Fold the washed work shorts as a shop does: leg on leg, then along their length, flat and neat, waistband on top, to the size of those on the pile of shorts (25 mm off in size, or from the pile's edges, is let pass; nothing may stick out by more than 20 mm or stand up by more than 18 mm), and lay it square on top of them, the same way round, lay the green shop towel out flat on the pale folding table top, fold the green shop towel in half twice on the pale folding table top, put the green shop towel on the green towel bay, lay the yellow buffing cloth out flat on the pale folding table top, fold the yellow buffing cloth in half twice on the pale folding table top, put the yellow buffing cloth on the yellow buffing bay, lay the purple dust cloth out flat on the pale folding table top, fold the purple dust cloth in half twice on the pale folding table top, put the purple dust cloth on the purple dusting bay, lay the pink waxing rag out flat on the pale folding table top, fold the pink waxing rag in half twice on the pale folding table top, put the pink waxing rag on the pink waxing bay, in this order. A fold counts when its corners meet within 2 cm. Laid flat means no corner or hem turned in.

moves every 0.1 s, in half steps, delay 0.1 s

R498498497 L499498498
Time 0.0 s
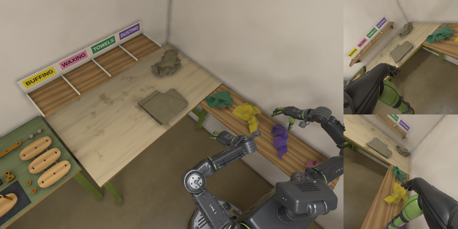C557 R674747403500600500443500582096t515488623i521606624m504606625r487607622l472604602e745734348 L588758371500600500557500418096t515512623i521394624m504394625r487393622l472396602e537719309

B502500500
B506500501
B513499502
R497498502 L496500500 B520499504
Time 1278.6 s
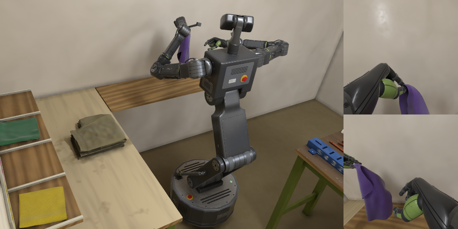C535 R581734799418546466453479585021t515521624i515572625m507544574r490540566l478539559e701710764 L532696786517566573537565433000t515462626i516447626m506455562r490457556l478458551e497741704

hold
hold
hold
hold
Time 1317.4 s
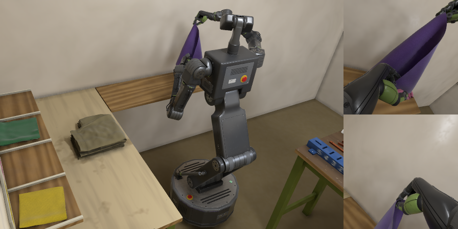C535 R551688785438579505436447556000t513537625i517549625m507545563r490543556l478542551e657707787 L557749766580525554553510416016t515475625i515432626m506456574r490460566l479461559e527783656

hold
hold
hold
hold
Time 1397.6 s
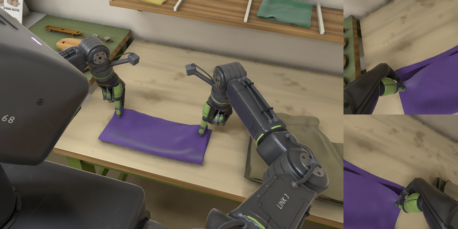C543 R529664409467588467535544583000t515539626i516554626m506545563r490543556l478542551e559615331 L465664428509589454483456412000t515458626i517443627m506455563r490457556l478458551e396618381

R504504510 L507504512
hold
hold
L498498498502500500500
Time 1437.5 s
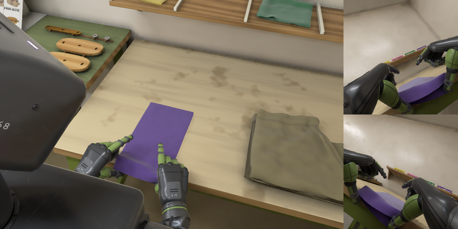C543 R497665376481550584505415552068t515490624i515603625m506544574r490540566l479539560e561648274 L473665384563550560475586455068t515510624i515397624m506456574r490460566l479461559e369660310

hold
hold
hold
hold
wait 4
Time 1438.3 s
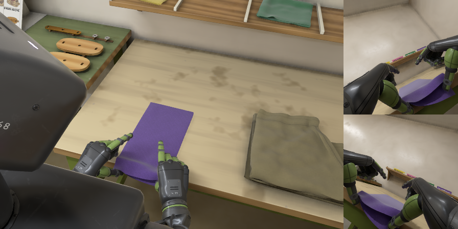C543 R497663376481550585505415552068t515490624i515603625m506544574r490540566l479539560e562647273 L473663383563550560475586455068t515510624i515397624m506456574r490460566l479461559e369660309

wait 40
L494510494t500485501i500516501
L489518488502498498500
L489520488t499488500i500513500
L492518490500500498500t499491499i500512500
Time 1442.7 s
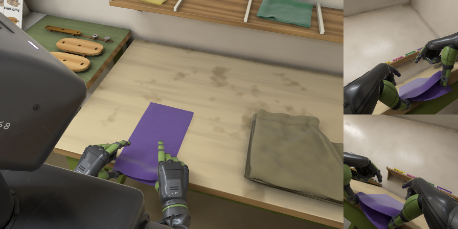C543 R497663376481550585505415552068t515490624i515603625m506544574r490540566l479539560e562647273 L471665382563548561477586455048t515496625i515412625m506456574r490460566l479461559e368659309

L496510496500500498500t500488500i500513500
Lt500488500
Lt500491500
Lt500499500i500504500
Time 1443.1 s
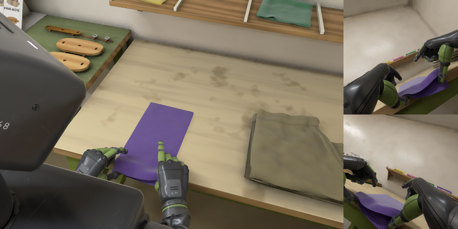C543 R497663376481550585505415552068t515490624i515603625m506544574r490540566l479539560e562647273 L471667381563548561477587455028t515484625i515425625m506456574r490460566l479461559e366658309

Lt500499500i500501500
Lt500498500i500504500
Lt501492499i501508499m500500498r500500498l500500498
Lt500498500i500499500m500501500r501500500l500501500
Lm500500501r500500501
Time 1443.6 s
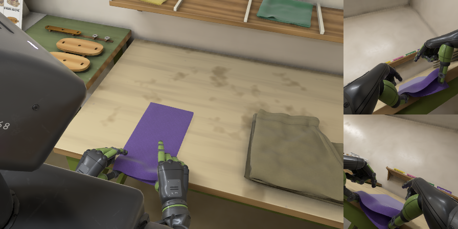C543 R497663376481550585505415552068t515490624i515603625m506544574r490540566l479539560e562647273 L471667381563548561477587455022t515480624i515430625m506456574r490460566l479461559e366658309

Lr500500501l500500501
hold
hold
L498502498t500494500i500505500
L498504496
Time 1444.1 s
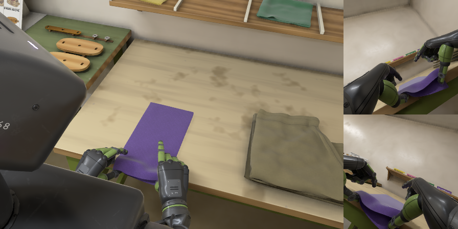C543 R497663376481550585505415552068t515490624i515603625m506544574r490540566l479539560e562647273 L471667381563548561477587455024t515480625i515426625m506456575r490460566l478461559e366658309

L498504496t500494500i500505500
L498504496t500495500i500505500
L498504496t500496500i500505500
L498504498t500495500i500505500
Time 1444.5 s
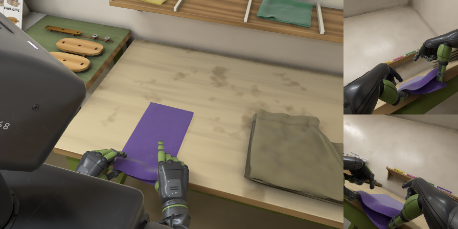C543 R497663376481550585505415552068t515490624i515603625m506544574r490540566l479539560e562647273 L470668380563548561477587455014t515473625i515432625m506456574r490460566l478461559e366658309

L498504498t500496500i500505500
L498504498t500496500i500505500
L498504498t500495500i500505500
L498502496t500495500i501505500
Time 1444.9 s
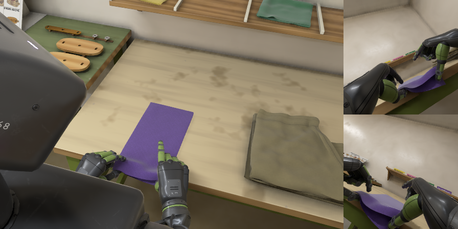C543 R497663376481550585505415552068t515490624i515603625m506544574r490540566l479539560e562647273 L470669379563548561477587455006t515468625i515438626m506456575r490460566l478461559e365657310

L498502496t500495500i501505500
L498502496t500495500i501506500
Lt500495500i501505500
L500500500t500495500i501506500
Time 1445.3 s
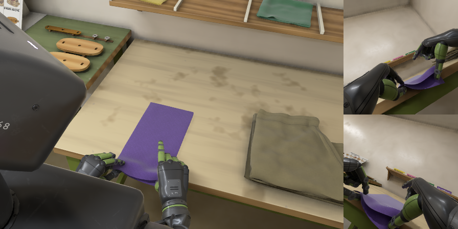C543 R497663376481550585505415552068t515490624i515603625m506544574r490540566l479539560e562647273 L469670379563548561477587455000t515462625i516444626m506456575r490460566l478461559e364657310

Lt500493500i501506499
Li501507498
Lt500494498i500505498
Lt500489496i501512496m500500499r500500499l501500499
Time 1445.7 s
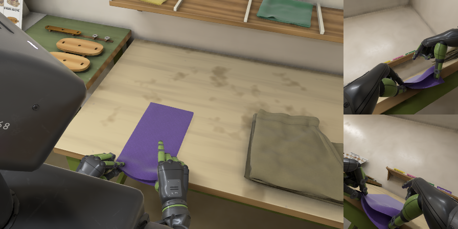C543 R497663376481550585505415552068t515490624i515603625m506544574r490540566l479539560e562647273 L470670378563548561477587455000t515460626i517446626m506456575r490460566l478461559e364657310

Lt501485495i502516494m500500497r500500497l501500497
Lt502484495i503516494
Lm500500497r500500497l501500497
Lm500500497r500500497l500500498
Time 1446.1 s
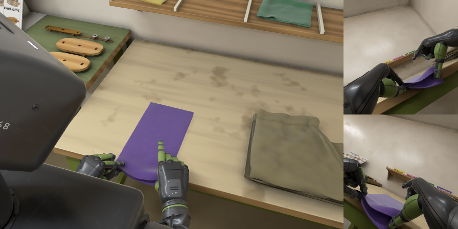C543 R497663376481550585505415552068t515490624i515603625m506544574r490540566l479539560e562647273 L470670378563548561477587455000t515460626i517446626m506456572r490460563l479461557e364657310

Lt501484495m500500497l500500498
Lm500500497r500500497l500500498
R500500498t500506501i500495501 Lm500500497l500499498
R496500490i500493502m500500499r500500499l500500499 L500494502498500500500m500500497r500499497l500499498
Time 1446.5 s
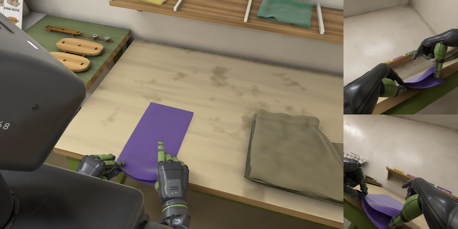C543 R497663376481550585505415552068t515490624i515603625m506544574r490540566l479539560e562647273 L470670379563548561477587455000t515460626i517446626m506456568r490460560l479461554e364657310

R493500480t500504500i500496500m500500499r500501500 L500488504496500500500m500500497l500499498
R489504473t500502501i500496501 L500484506494500500500m500500497r500499498
R487508471502500498500t500499500i500501500m500500501 L500482506494500502500r500499498l500499499e511506477
R489512479506504498500t500500499i500501500m500500501 L502482506494502502500m500499498l500499499
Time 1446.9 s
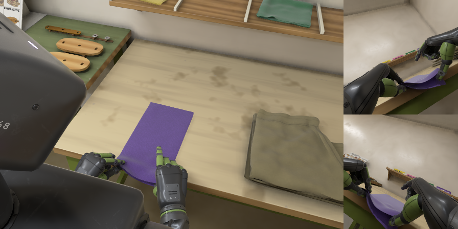C543 R496663372481550584505415552059t515496625i515596626m506544574r490540566l479539559e561647271 L470668379563550560477585453000t515460626i517446626m506456565r490459558l479459552e365658308

R493516486510508498500t500500499 L502484504494502500500r500499499
R496518492514512495500 L500484504494500500500r499498499
R496518494516514493500 L498486504e507502488
R494520496516516495500l500500501 L500486504498500500500
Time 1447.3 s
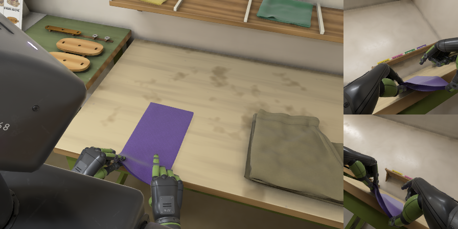C543 R494666368487545589505411545059t515496624i515597626m506544574r490541566l479539559e558650269 L470665380563553557476583450000t515460626i517446626m506455563r490458556l478458551e367659305

R494520496518516495500r500499500 L500488504496500500500
R496522496516514495500 L498490504496500500500
R498520498514514495500 L498494502496500500500
R498516500512510495500
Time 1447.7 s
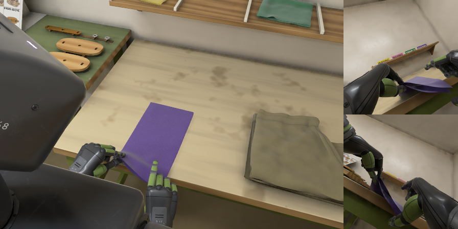C543 R494671367499533594506406533059t515496624i515597626m506544574r490540566l479539560e550655269 L470663381563554556476582448000t515460626i517446626m506455563r490457556l478458551e367658305

R498512502508508496500 L500498500
R500506502
hold
R500500500500500500500
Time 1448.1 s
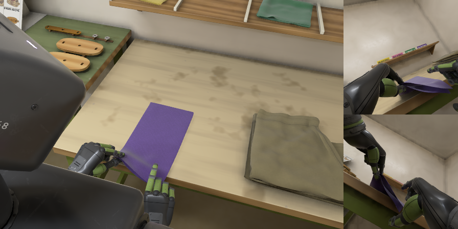C543 R493673368506527596505404527059t515496624i515597626m506544574r490540566l479539560e546658270 L470662381563555555476581447000t515460626i517446626m506455563r490457556l478458551e366658306

hold
R500498502
R502498508
R503498514
R501498518
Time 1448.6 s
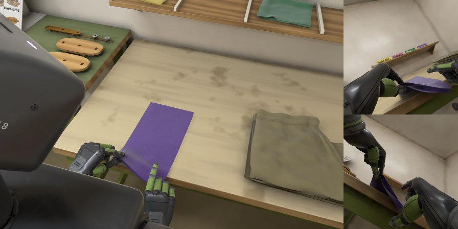C543 R494673369506527596505404527059t515496624i515597626m506544574r490540566l479539560e546658271 L470662381563555555476581447000t515460626i517446626m506455563r490457556l478458551e366658306

R501496522498498502500
R501494522
R503492518498498502500
R503488514496496500500
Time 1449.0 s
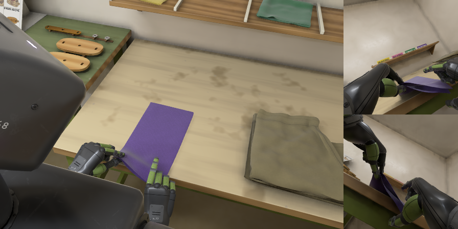C543 R494672373505528596506404528059t515496624i515597626m506544574r490540566l479539560e545658273 L470662381563555555476581447000t515460626i517446626m506455563r489457556l478458551e366658306

R502482510494494500500
R504478508494492502500
R504474504492490504500
R502474504492490504500
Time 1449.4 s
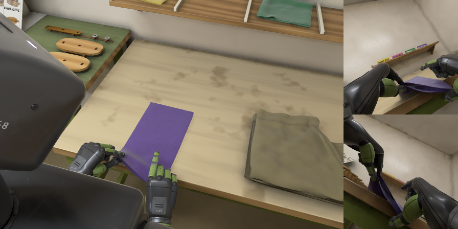C543 R494669375500532595505405532059t515496624i515597626m506544574r490540566l479539560e548657273 L470662381563555555476581447000t515460626i517446626m506455563r489457556l478458551e366658306

R502478504492490502500
R502482502494490502500
R502484500494492502500
R502488500494494502500
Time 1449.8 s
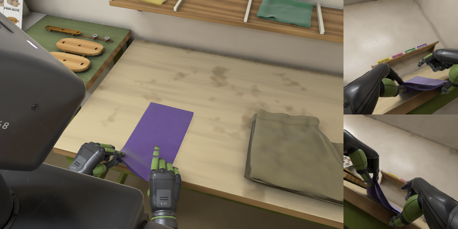C543 R494664375492537593505407538059t515496624i515597626m506544574r490540566l479539560e553653273 L470662381563555555476581447000t515460626i517446626m506455563r489457556l478458551e366658306

R502492500496494502500
hold
R500498502
hold
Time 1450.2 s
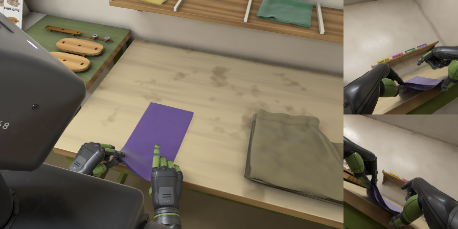C543 R495663375488539591505408540059t515496624i515597626m506544574r490540566l479539560e556652273 L470662381563555555476581447000t515460626i517446626m506455563r490457556l478458551e366658306

hold
hold
R500504496494496502500t500507500i500495500
R500510492488492505500t500513500i500489500
R502512492488492507500t500512500
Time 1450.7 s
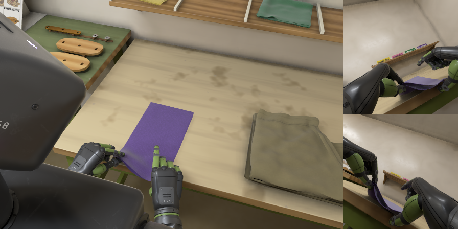C543 R494664375486542590505410543053t515500624i515594626m506544574r490540566l479539560e556651273 L470662381563555555476581447000t515460626i517446626m506455563r489457556l478458551e366658306

R502510494490494504500t500512500i500491499
R500504496494496502500t500511500i500490500
Rt500510500i500489500
Rt500502500i500497500m500500499l500500499
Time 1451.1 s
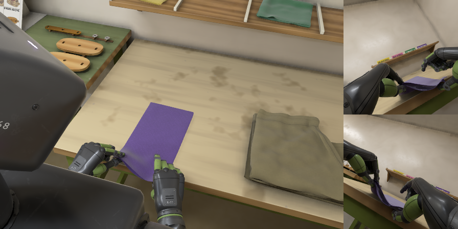C543 R494666373481546587506413548031t515515624i515580626m506544574r490540566l479539560e559649271 L470662381563555555476581447000t515460626i517446626m506455563r489457556l478458551e366658306

Rt500506499i501493499m500500497r500501498l500500498
Rt500498500i500498500m500500501r500501500l501500500
Rt500502500i500494500m500500501r500500499l501500500
Rt500498500i500501500r500500501l500500501
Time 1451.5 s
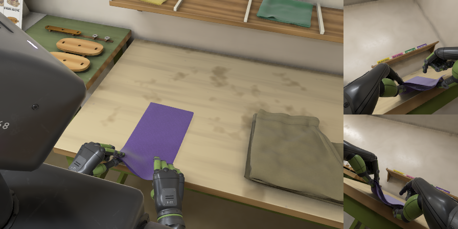C543 R494666373481546587506413548025t515519624i515574625m506543574r490541565l479539559e559649271 L470662381563555555476581447000t515460626i517446626m506455563r489457556l478458551e366658306

Rt500505499i500496499m500500499r500499500l500501500
Rt500501500i500501500m500500501r500500501
R502500500m500500501
R504502494
R506502490l500499500
R506504492
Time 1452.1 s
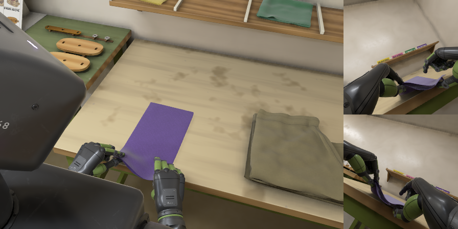C543 R495666373481546587506412548023t515520624i515574625m506543575r490540566l479540559e559649271 L470662381563555555476581447000t515460626i517446626m506455563r490457556l478458551e366658306

R506504496
R504504498
hold
hold
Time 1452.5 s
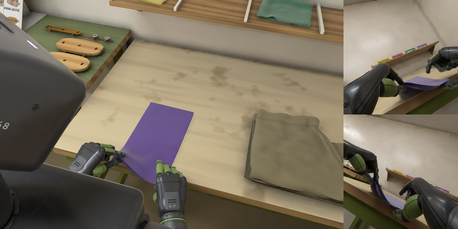C543 R496667371481546587506412548024t515520624i515574625m506543575r490540566l479539559e560648270 L470662381563555555476581447000t515460626i517446626m506455563r490457556l478458551e366658306

hold
R500500498t500505500i500495500
R500502498
R500504498i500495500e504498504
R500504498t500504500i500495500
